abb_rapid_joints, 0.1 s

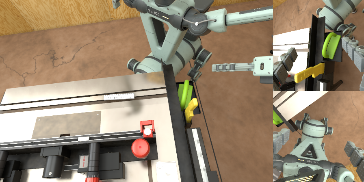R joints 154 9 -106 62 -31 115 -122, 407 -5 380, 0 0 -100, 0 -100 0, 116. L joints 39 121 -28 92 -16 111 -127, 289 427 219, -5 -74 -67, -78 45 -44, 99. Torso joints 226. Camera 728 490 723, -31 -42 -86, -66 74 -12
T_ROB_R: MoveAbsJ [153.6,9.4,-106.1,62.3,-31.0,115.2,-122.4], vmax, fine, tool0;
T_ROB_R: g_MoveTo 116.0;
T_ROB_L: MoveAbsJ [39.3,121.1,-28.5,92.4,-15.7,110.5,-127.1], vmax, fine, tool0;
T_ROB_L: g_MoveTo 99.0;
Set_torso [226.3];

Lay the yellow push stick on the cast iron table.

T_ROB_L: MoveAbsJ [41.7,120.7,-35.8,91.4,-12.9,108.1,-125.3], vmax, fine, tool0;
